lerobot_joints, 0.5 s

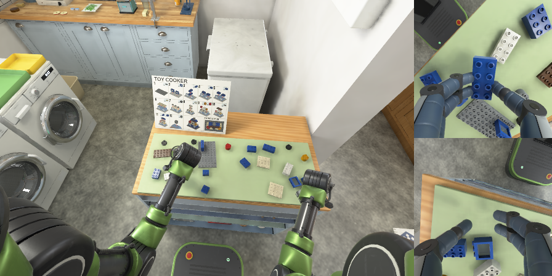R joints 23 -9 106 -29 -69 -131, 406 -416 56, 0 0 -100, -37 93 0, 32, tips 0 -25 145, 12 24 147, -12 24 147. L joints -19 -4 108 -35 -85 -120, 467 151 97, 0 0 -100, 72 70 0, 21, tips 0 18 145, 12 -19 147, -12 -19 147. Torso joints 788. Base. Camera 104 6 902, 56 5 -83, 9 -100 0
{"right_j1.pos": 23.4, "right_j2.pos": -8.8, "right_j3.pos": 106.3, "right_j4.pos": -29.0, "right_j5.pos": -69.2, "right_j6.pos": -131.4, "right_grip.pos": 26, "right_thumb_x.pos": 0.0, "right_thumb_y.pos": -25.2, "right_thumb_z.pos": 145.2, "right_index_x.pos": 11.5, "right_index_y.pos": 23.7, "right_index_z.pos": 146.5, "right_middle_x.pos": -11.5, "right_middle_y.pos": 24.5, "right_middle_z.pos": 146.5, "left_j1.pos": -19.5, "left_j2.pos": -3.5, "left_j3.pos": 107.9, "left_j4.pos": -35.3, "left_j5.pos": -85.1, "left_j6.pos": -119.5, "left_grip.pos": 17, "left_thumb_x.pos": 0.0, "left_thumb_y.pos": 18.5, "left_thumb_z.pos": 145.5, "left_index_x.pos": 11.5, "left_index_y.pos": -19.5, "left_index_z.pos": 146.9, "left_middle_x.pos": -11.5, "left_middle_y.pos": -19.5, "left_middle_z.pos": 146.7, "t1.pos": 787.5, "forward.pos": 0.0, "left.pos": 0.0, "turn_left.pos": 0.0}

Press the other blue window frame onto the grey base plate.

{"right_j1.pos": 23.4, "right_j2.pos": -8.8, "right_j3.pos": 106.3, "right_j4.pos": -29.0, "right_j5.pos": -69.2, "right_j6.pos": -131.4, "right_grip.pos": 25, "right_thumb_x.pos": 0.0, "right_thumb_y.pos": -25.8, "right_thumb_z.pos": 145.3, "right_index_x.pos": 11.5, "right_index_y.pos": 24.3, "right_index_z.pos": 147.2, "right_middle_x.pos": -11.5, "right_middle_y.pos": 24.6, "right_middle_z.pos": 146.3, "left_j1.pos": -7.1, "left_j2.pos": -1.6, "left_j3.pos": 107.5, "left_j4.pos": -21.0, "left_j5.pos": -71.8, "left_j6.pos": -147.3, "left_grip.pos": 5, "left_thumb_x.pos": 0.0, "left_thumb_y.pos": 11.6, "left_thumb_z.pos": 143.2, "left_index_x.pos": 11.5, "left_index_y.pos": -13.9, "left_index_z.pos": 145.3, "left_middle_x.pos": -11.5, "left_middle_y.pos": -13.2, "left_middle_z.pos": 145.1, "t1.pos": 787.5, "forward.pos": 0.0, "left.pos": 0.0, "turn_left.pos": 0.0}
